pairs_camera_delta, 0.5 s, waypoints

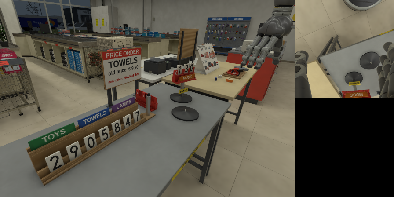R 511 -163 664, -2 90 43, -91 16 -39, 152, tips 0 -92 176, 30 90 178, 0 90 178, -30 90 178. Base. Camera 1289, 2 -90 -43

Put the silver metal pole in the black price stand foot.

base forward=+31 left=+0 turn_left=+0.0
